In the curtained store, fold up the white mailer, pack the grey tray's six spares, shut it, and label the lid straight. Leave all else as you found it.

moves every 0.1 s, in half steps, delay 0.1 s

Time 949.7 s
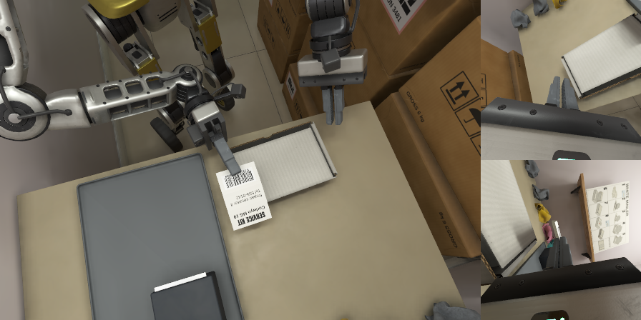C574 R502626274548500412500400500000e413604294 L549626299523572434416549525006e552598405

R550510552500498500500e553524529 L480492481512528481504
R546510552e549522528 L482494482512528481503
R537520543500498500500e541518529 L480492481512528481496
R528528534 L480492481514528482492
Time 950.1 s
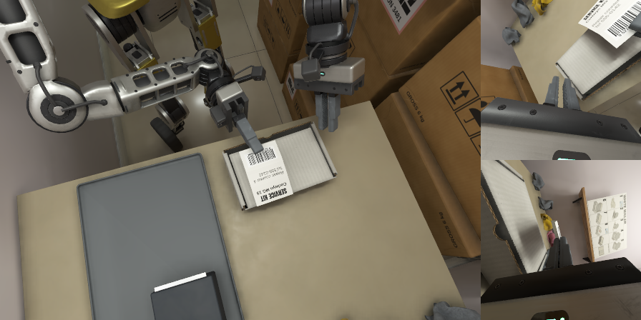C574 R513628285549500413500400500000e425609300 L545625295519575437431556546008e553593399

R516522518500498500500 L480492481514528482500
L482492484512528481500
L482492484512528481500
L482492484512528481500
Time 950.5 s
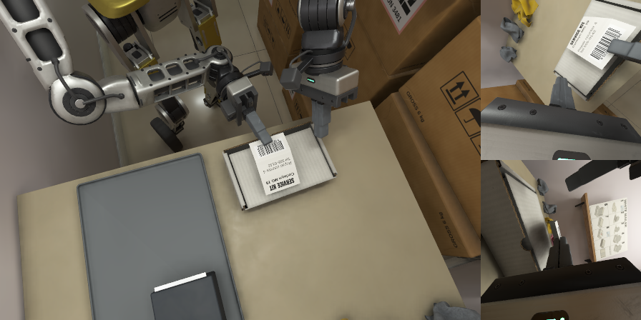C574 R517632290550500413500400500000e429611304 L541623291517579440451559564000e553588393

L480492483512528481500
L482494486512526483500
L489496491507516489500
hold
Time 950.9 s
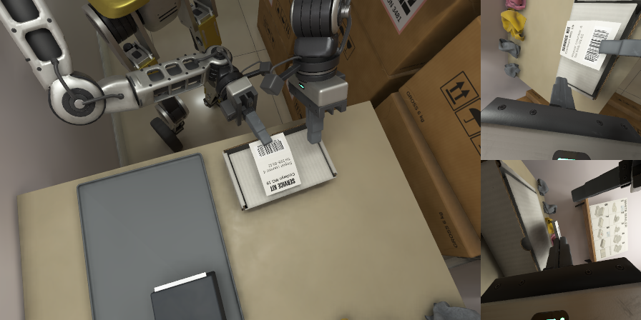C574 R517632290550500413500400500000e429611304 L537621288516582445474558577000e551583386

hold
hold
R498512498 L473520471
R499524496 L445542439
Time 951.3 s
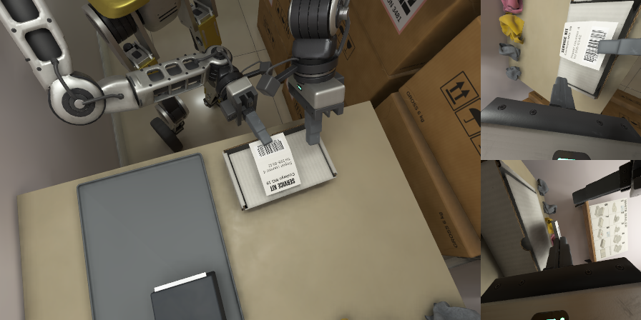C574 R517632290550500413500400500000e429611304 L536621287517582445477557579000e551583386

R499528496502500500500 L430552427
R498526498506500503500 L440550434
R498524504511500505500 L462550461
R497520506514500504500 L486550486
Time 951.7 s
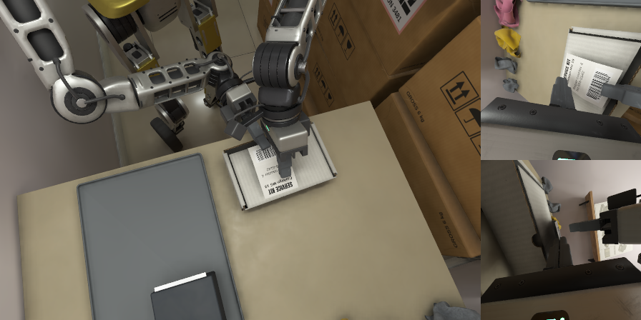C574 R516638289550503413501400497000e429612305 L523632273516582445477557579000e537585373

R500512504510500503500 L496546498
L498538500
L498528500
L500518498
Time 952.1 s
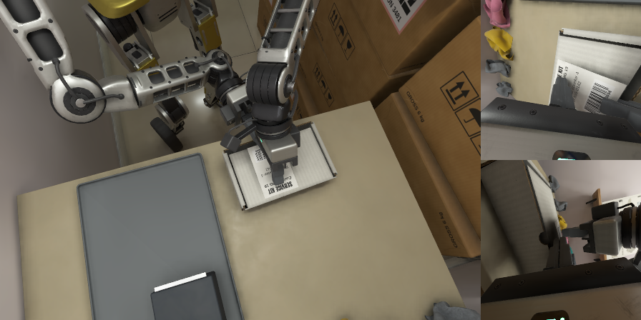C574 R516640290550509414503400492000e428613306 L522641272516582445477557579000e533589371

L500510500
hold
hold
hold
